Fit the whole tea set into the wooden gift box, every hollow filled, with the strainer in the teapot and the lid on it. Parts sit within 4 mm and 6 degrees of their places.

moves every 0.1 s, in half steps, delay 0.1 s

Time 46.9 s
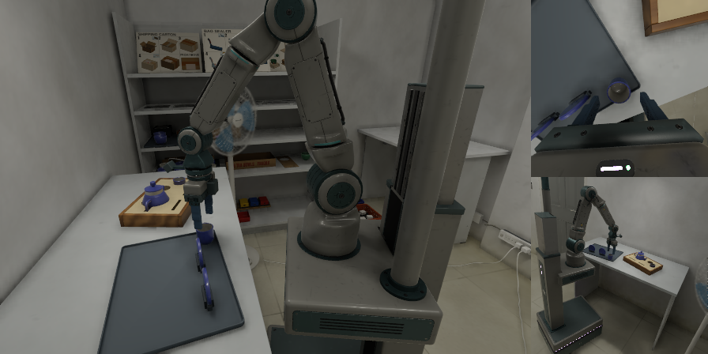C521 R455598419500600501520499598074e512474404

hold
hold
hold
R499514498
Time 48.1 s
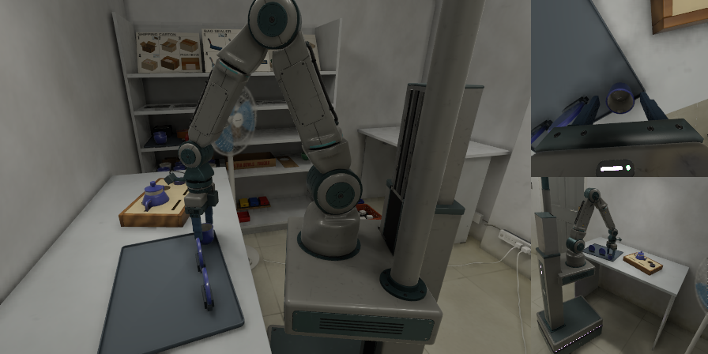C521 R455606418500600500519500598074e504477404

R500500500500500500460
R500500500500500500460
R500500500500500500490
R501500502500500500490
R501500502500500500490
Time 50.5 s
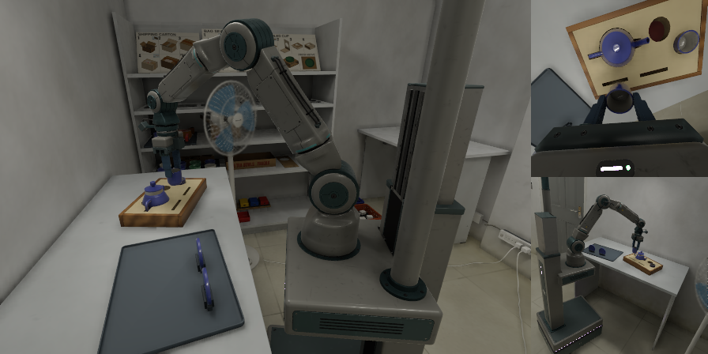C521 R421577464501600500525499597048e487487419

R442468576501504502500
R440480578
R439498576500504500500
R450534567
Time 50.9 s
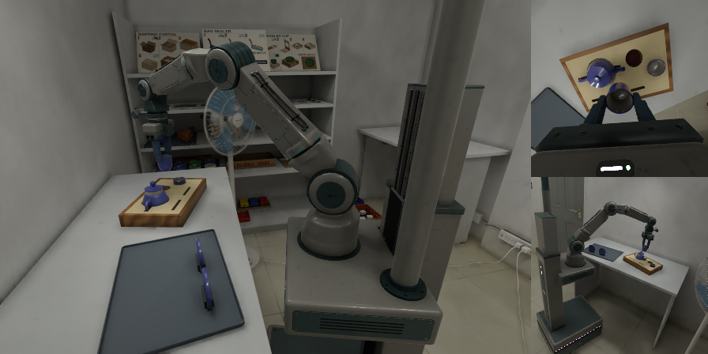C521 R408571481501600500528499596048e476499429

R462566554501504502500
R473586533
R484588519
R494570508
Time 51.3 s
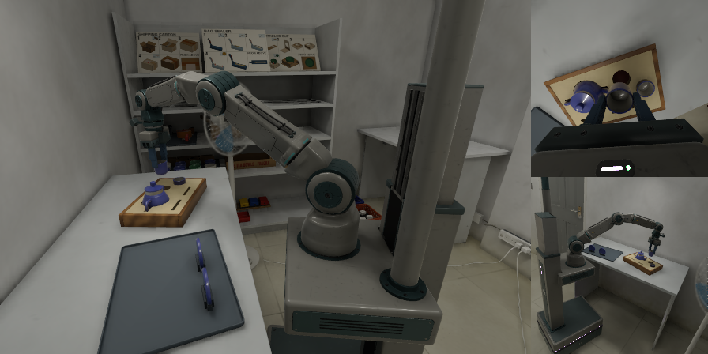C521 R399583493501600500530499595048e467514440

R498544504
R500522503
R501512502
hold
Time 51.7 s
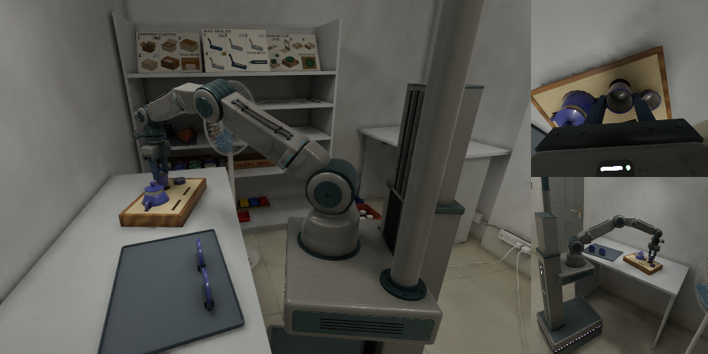C521 R398594494501600501530499595048e465518441

hold
hold
R500508500498500501500
R500516500497500503500
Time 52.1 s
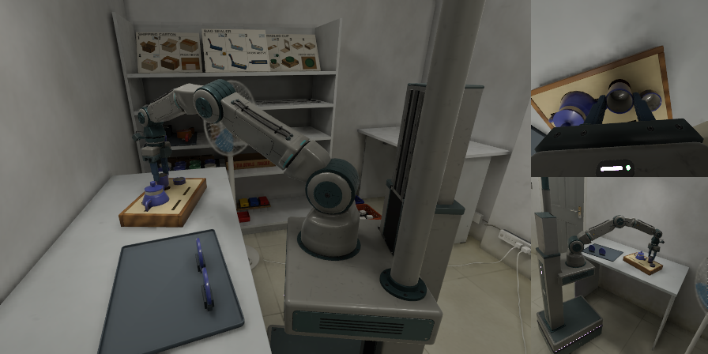C521 R398594494501600500530499595048e465518441

R501524502
R500528500
R502530499
R502530499
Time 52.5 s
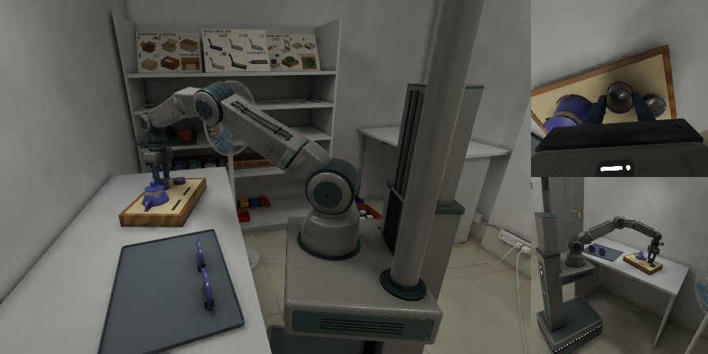C521 R398600494500600499530501595048e464520442

R502522499
R499514498
R499506498
hold
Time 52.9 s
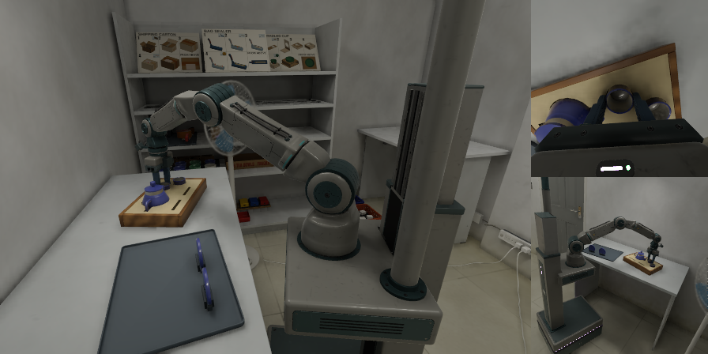C521 R399604494500600499530501595048e464521442

hold
R500500500
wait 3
R500500500500500500514
hold
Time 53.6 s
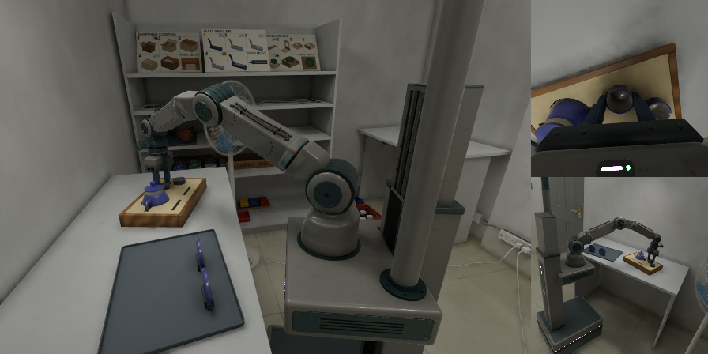C521 R399604494500600499530501595053e464521442

hold
hold
R500492500
R500470500
R502444496500502500500
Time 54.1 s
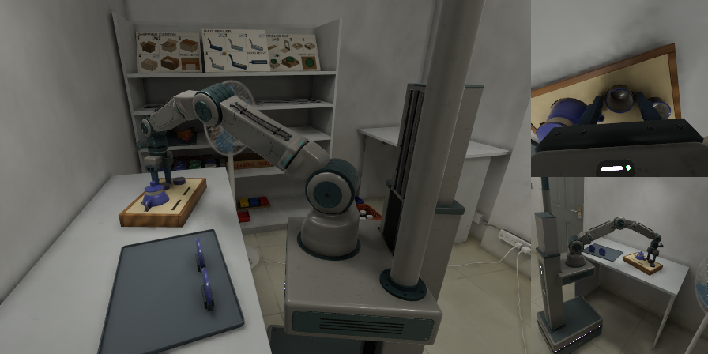C521 R399603494500600499530501595062e464521442

R508420485502506499500
R518414469502512499470
R532426446502520499500
R545446427502524499500
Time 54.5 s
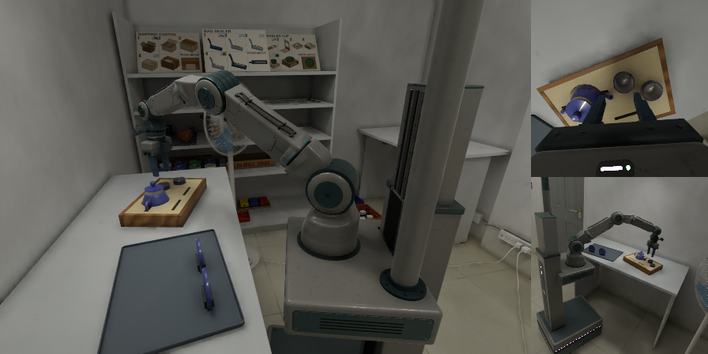C521 R401586489500600500537500593036e467513438

R552466413500524500500
R551482409499526498500
R551496409499526498500
R551504409499526498500
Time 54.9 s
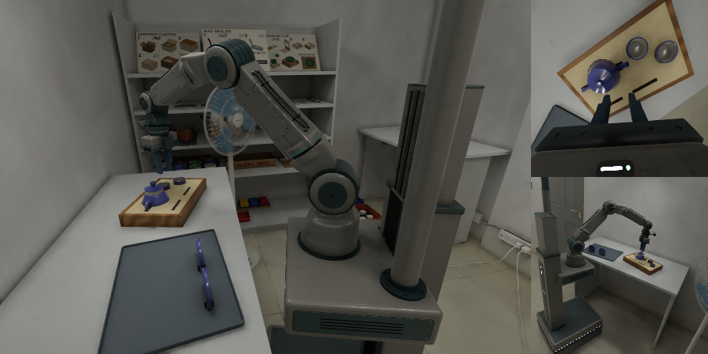C521 R412580471500600500554500584032e478496424

R552504408500526500500
R552504408500526500500
R552504408499524498500
R550502407499524498500
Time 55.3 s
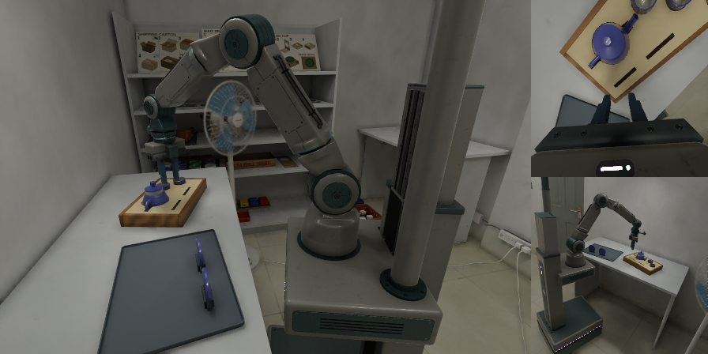C521 R423581450500600500569500572032e489485412

R551502406499526498500
R554502406499526498500
R554504406500526500500
R552508408500526500500
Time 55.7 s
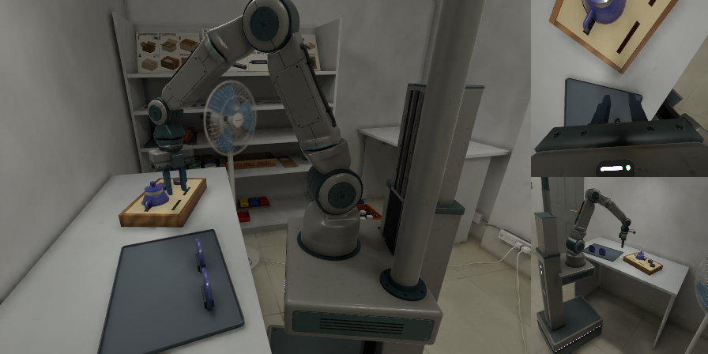C521 R435582430500600500582500558032e502478404

R551510409499526498500
R551510409499526498500
R550510407500524500500
R551512409500522500500
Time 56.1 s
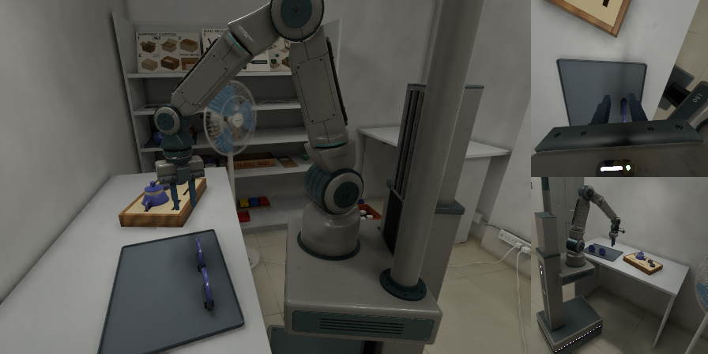C521 R446584410500600500591500541032e514474400

R548518414499516498500
R541524428499510498500
R528526452
R513522475
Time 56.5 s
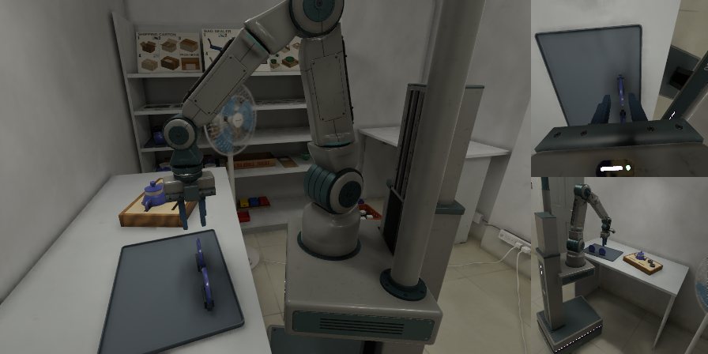C521 R455588393500600500595500531032e521472399

R505516493
R502510499
hold
hold
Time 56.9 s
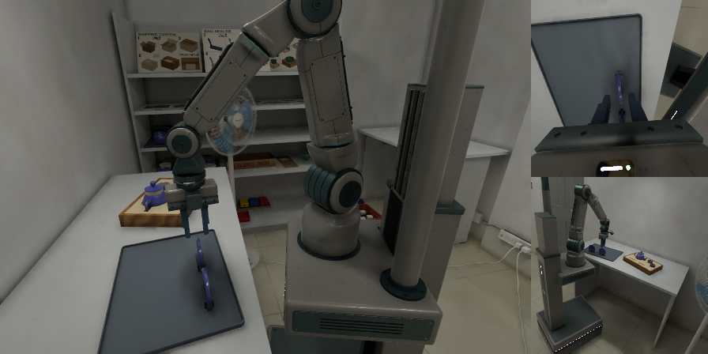C521 R456592391501600500595499531032e519473397

R498500501
hold
R500508500
R501528502500502500500
R500544503
R500544500
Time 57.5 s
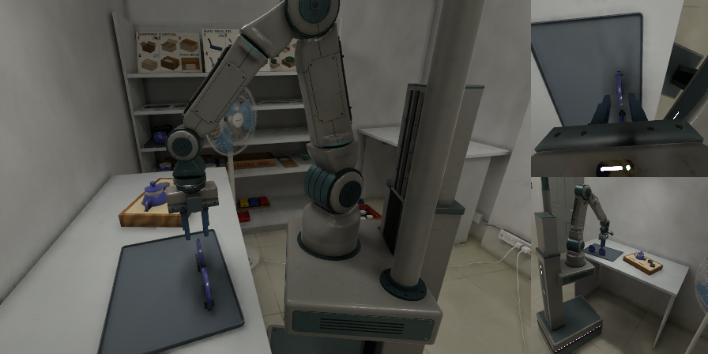C521 R456594391501600500595500530032e517473396

R502534499501500502500
R500520500
R500510500
hold
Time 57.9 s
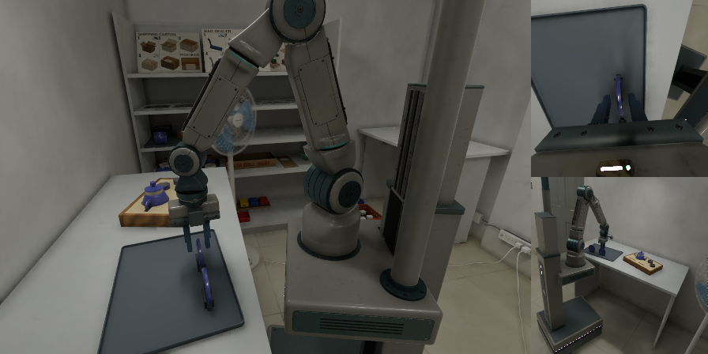C521 R456602391500600500595500530032e511475394

hold
R501500502500500500468
hold
hold
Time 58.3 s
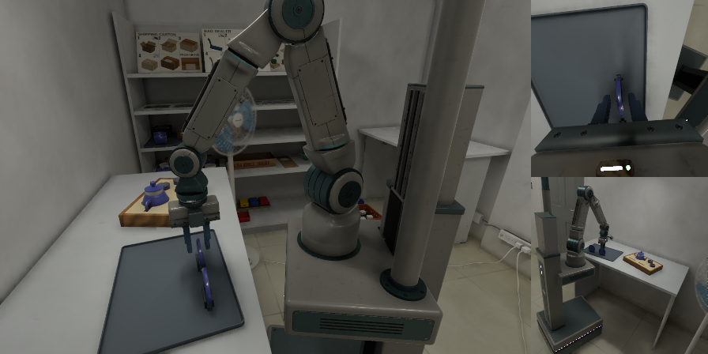C521 R456602391500600500595500530027e511475394

hold
hold
hold
R498476501
R497452505
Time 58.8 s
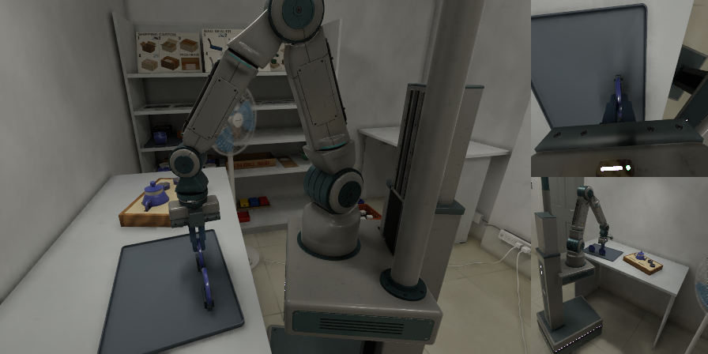C521 R456602391500600500595500530007e511475394

R493446522
R487456546499504498500
R476466571499508498500
R469474590500510500500
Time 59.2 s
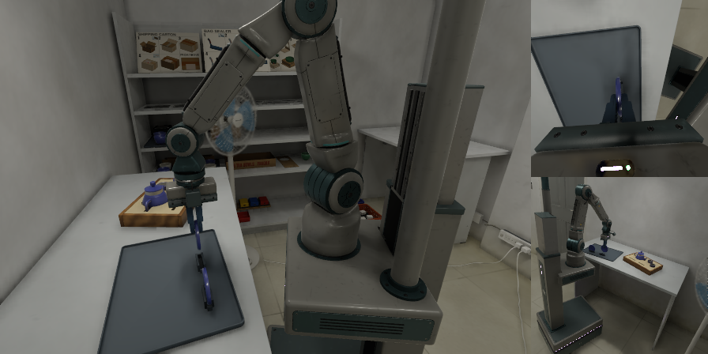C521 R454591398501600499596500528007e518473398

R466482598500512500500
R463486601500514500500
R462486604500514500500e459512504
R465488604500514500500
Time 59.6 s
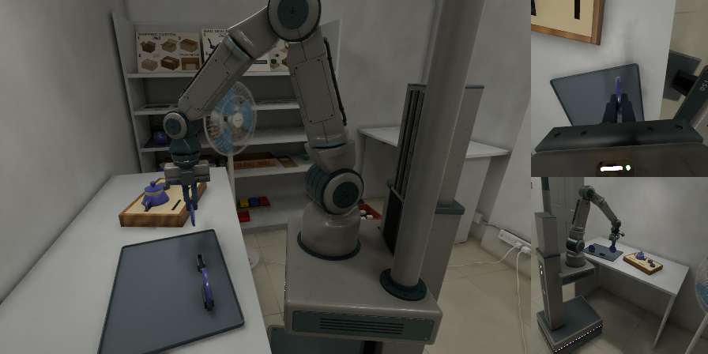C521 R446587419501600499598500519007e513474401

R467490602503512500500
R465492604503512500500
R464492602500514500500
R463492601500514500500
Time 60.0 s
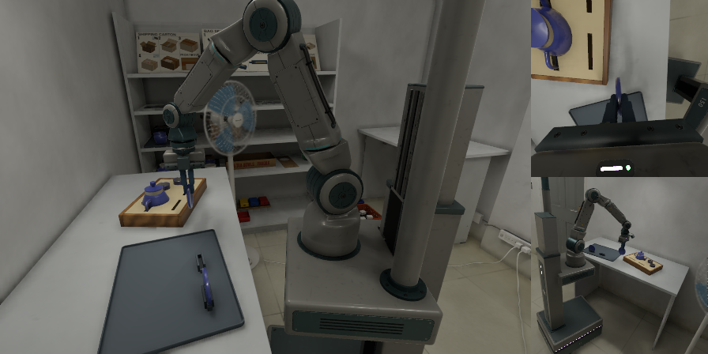C521 R438585442501600499600499509007e502478404

R464494602501514502500
R464496602501512502500
R465498601501512502500
R467502600500514500500
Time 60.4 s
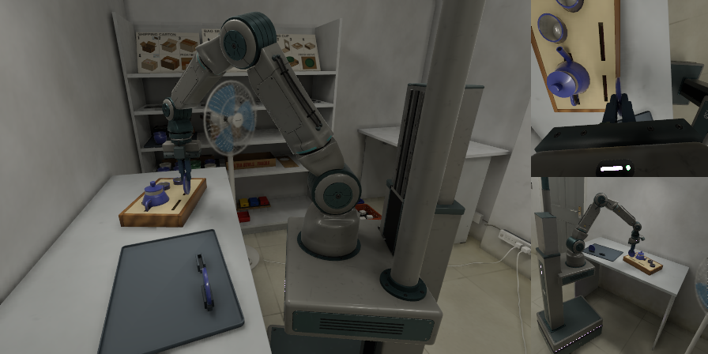C521 R430584464501600499600499499007e490485411

R467510597500510500500
R469518590501506502500
R478524561501504502500
R486524530
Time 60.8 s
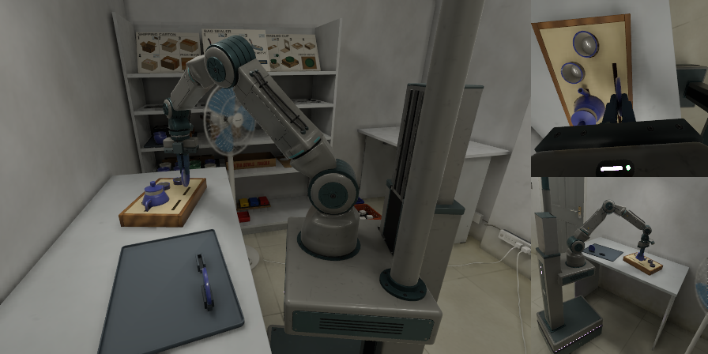C521 R423587484501600499600499493007e478495423

R495518510
R500512503
hold
hold
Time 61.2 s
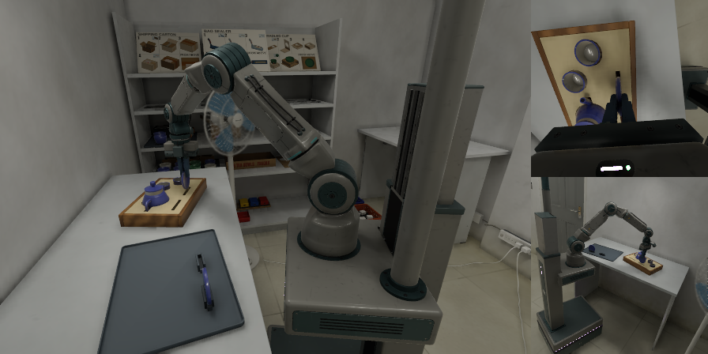C521 R422590486500600499600500492007e475498426

hold
R500508500
R498518501
R498526501
R498528501
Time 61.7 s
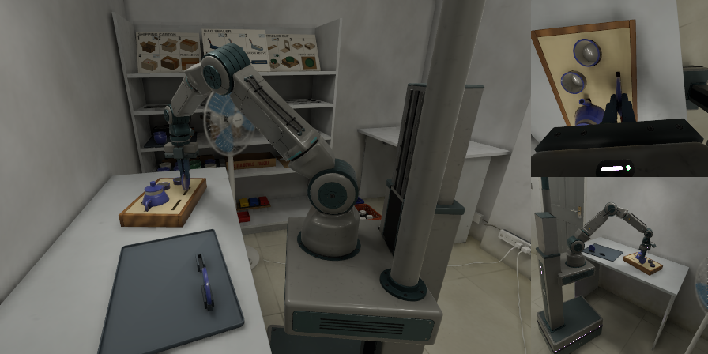C521 R422592486500600499600500492007e475499426

R500530500
R500528500
R500522500
R500514500502500499500
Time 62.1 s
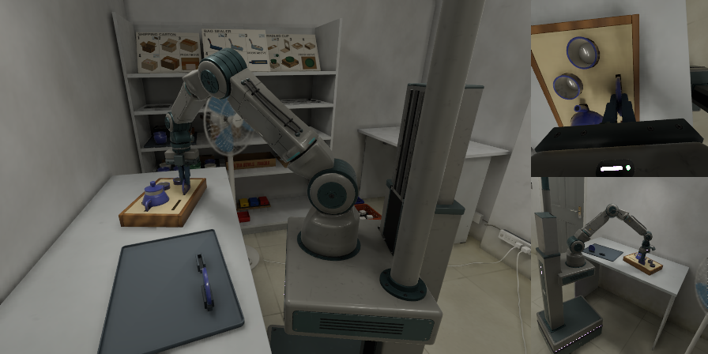C521 R422599486500600499600500492007e473501427

hold
hold
hold
R500502500500500500517
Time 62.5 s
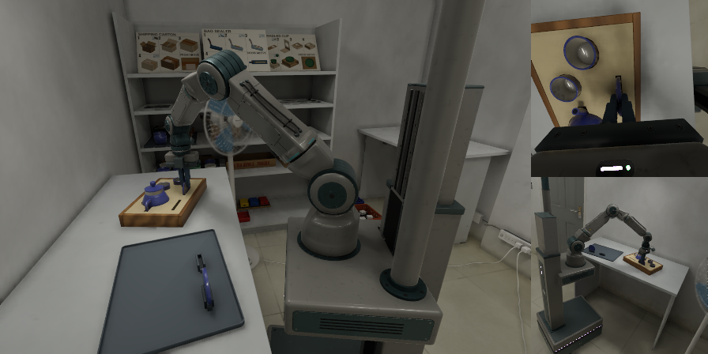C521 R422600486501600500600499492007e472502427

hold
hold
hold
R500486500
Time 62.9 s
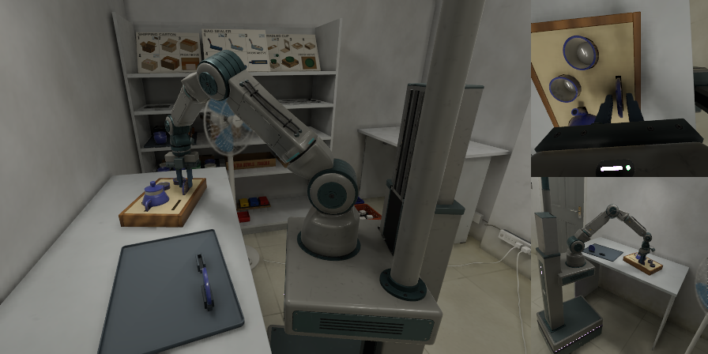C521 R422601486501600500600499492024e472502427

R500460500
R503446495
R508450482
R514460459498498501500
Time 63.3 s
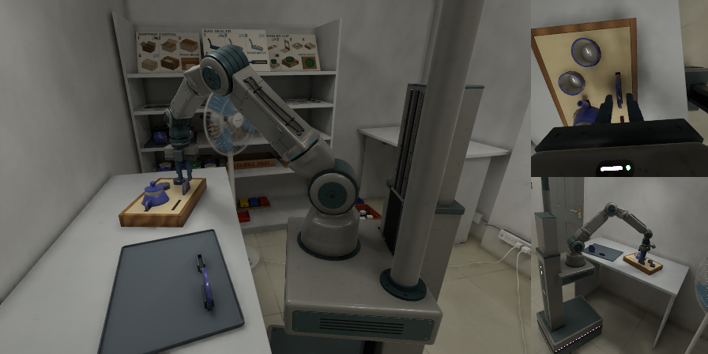C521 R422592485501600500600499492024e474499426

R524468429498496501500
R531474410500492500508
R534482402499490498500
R536488401499490498500
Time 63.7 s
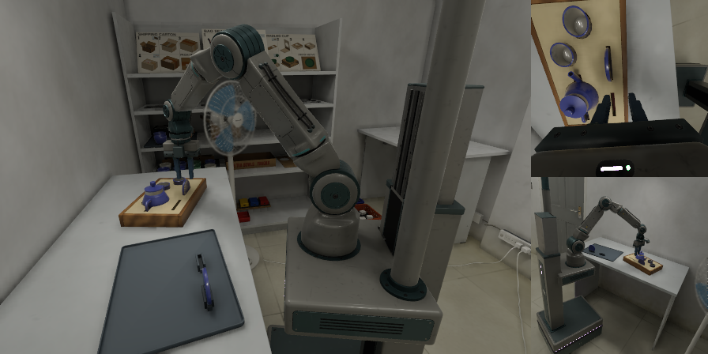C521 R428586470500600500600500497032e483490417

R536492398500490500500
R535496396500490500500
R535498399499490498500
R533500400499490498500
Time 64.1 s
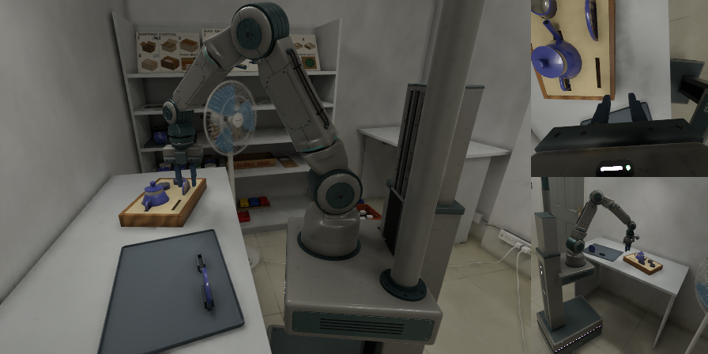C521 R436585447500600500600500504032e496481407

R535500399499490498500
R535498399500490500500
R536498401500490500500
R537498402499490498500
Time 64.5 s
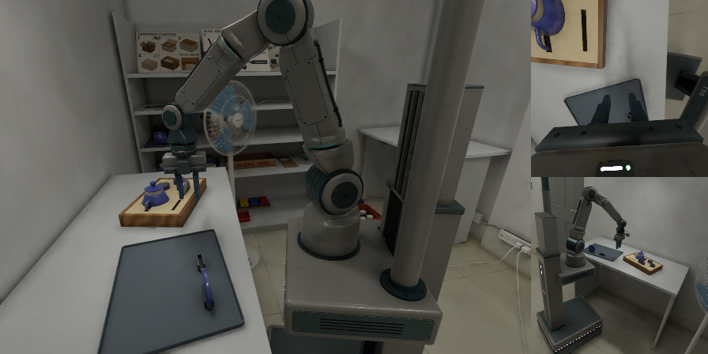C521 R443584426500600500599500512032e509475402

R536496401499490498500
R533498400500490500500
R535500399500490500500
R536502401499490498500
